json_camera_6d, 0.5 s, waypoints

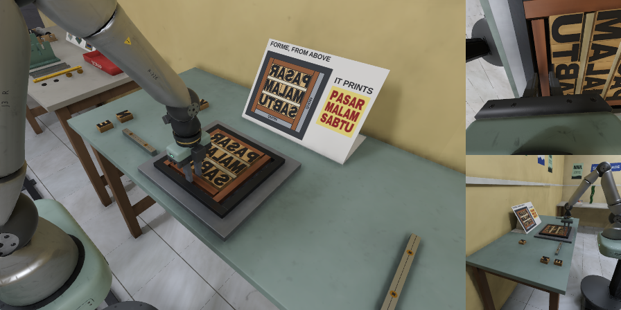R -110 53 754, 1 75 66, 67 -49 55, 23. Base. Camera 587, -1 -75 -66
{"arm": {"position": [-0.110, 0.053, 0.754], "rotation": [-0.741, -0.434, 0.513, 0.671, -0.493, 0.554], "gripper": 0.023}, "base": [0.000, 0.000, 0.000]}

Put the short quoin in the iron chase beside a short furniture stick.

{"arm": {"position": [-0.146, 0.013, 0.764], "rotation": [-0.735, -0.438, 0.517, 0.678, -0.489, 0.549], "gripper": 0.023}, "base": [0.000, 0.000, 0.000]}
